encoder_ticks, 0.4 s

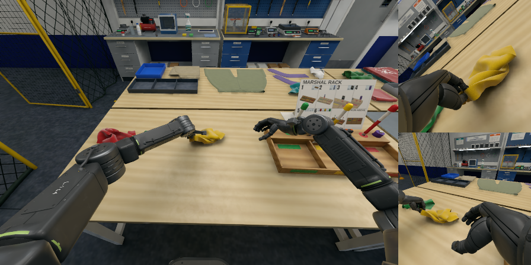R joints 34 54 -29 92 86 -55 22, 572 -257 191, -5 64 -77, 100 7 0, 45, tips 13 10 105, 18 68 106, 4 69 105, -11 70 103, -24 70 92. L joints 66 14 -82 64 37 -57 61, 655 34 70, 0 -4 -100, -100 2 0, 0, tips 10 -45 99, 21 -45 104, 3 -52 105, -11 -44 102, -23 -46 92. Torso joints 763. Base. Head 0 45. Camera 136 -2 636, 70 0 -71, 0 -100 0
2437,2663,1723,3093,3028,1427,2300,45,13,10,105,18,68,106,4,69,105,-11,70,103,-24,70,92,2793,2212,1120,2777,2468,1397,2740,0,10,-45,99,21,-45,104,3,-52,105,-11,-44,102,-23,-46,92,763,0,0,2048,2048,2560

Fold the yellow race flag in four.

2438,2663,1724,3094,3028,1426,2301,46,13,10,105,18,68,106,4,69,105,-11,70,103,-24,70,92,2826,2344,1194,2967,2588,1387,2762,0,16,-64,87,16,-31,97,4,-42,101,-11,-45,102,-23,-45,92,762,0,0,2048,2048,2560
